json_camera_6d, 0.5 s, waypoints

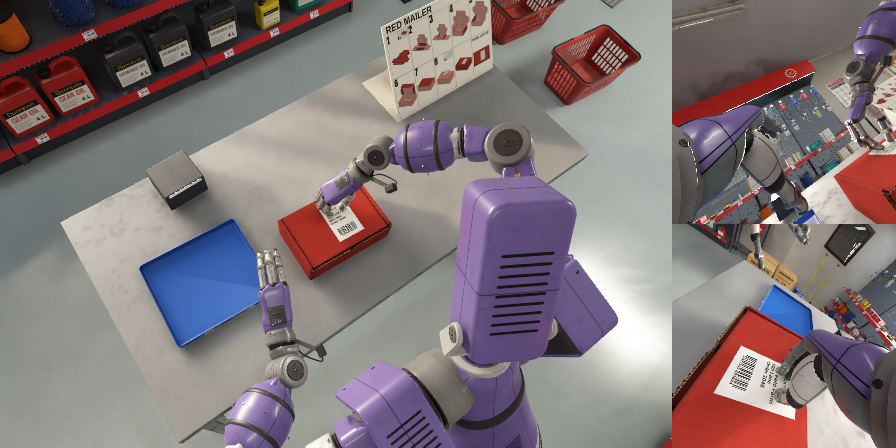R 1 -39 1283, -7 43 90, -92 32 -22, 20, tips 12 30 124, 20 65 125, 4 64 125, -12 65 122. L -136 114 1096, -21 -53 82, 7 83 55, 96, tips 15 12 123, 21 -105 124, 4 -107 125, -12 -107 121. Base. Camera 1235, 6 -43 -90
{"right": {"position": [0.001, -0.039, 1.283], "rotation": [0.386, 0.845, -0.370, -0.920, 0.324, -0.219], "gripper": 0.020, "thumb": [0.012, 0.030, 0.124], "index": [0.020, 0.065, 0.125], "middle": [0.004, 0.064, 0.125], "ring": [-0.012, 0.065, 0.122]}, "left": {"position": [-0.136, 0.114, 1.096], "rotation": [0.975, -0.171, 0.143, 0.065, 0.833, 0.549], "gripper": 0.096, "thumb": [0.015, 0.012, 0.123], "index": [0.021, -0.105, 0.124], "middle": [0.004, -0.107, 0.125], "ring": [-0.012, -0.107, 0.121]}, "base": [0.000, 0.000, 0.000]}

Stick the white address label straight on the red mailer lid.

{"right": {"position": [0.014, -0.017, 1.282], "rotation": [0.388, 0.840, -0.379, -0.920, 0.328, -0.216], "gripper": 0.023, "thumb": [0.018, 0.028, 0.125], "index": [0.021, 0.065, 0.126], "middle": [0.004, 0.066, 0.126], "ring": [-0.012, 0.065, 0.122]}, "left": {"position": [-0.136, 0.114, 1.096], "rotation": [0.975, -0.171, 0.143, 0.065, 0.834, 0.549], "gripper": 0.096, "thumb": [0.015, 0.012, 0.123], "index": [0.021, -0.106, 0.124], "middle": [0.004, -0.107, 0.125], "ring": [-0.012, -0.107, 0.121]}, "base": [0.000, 0.000, 0.000]}
